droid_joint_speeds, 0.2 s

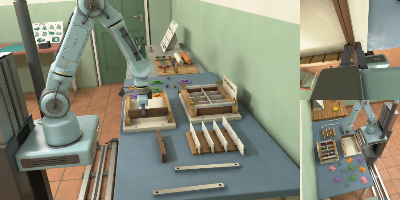R joints -10 23 4 133 -10 28 9, 410 79 79, 0 0 -100, 0 -100 0, 13. Torso joints 530. Base. Camera 409 -1046 603, 3 92 -39, 100 -6 -7

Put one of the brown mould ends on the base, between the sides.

[-0.01, 0.16, -0.03, 0.05, 0.04, -0.25, 0.08, 1.00, 0.000, 0.000, 0.000, 0.00]
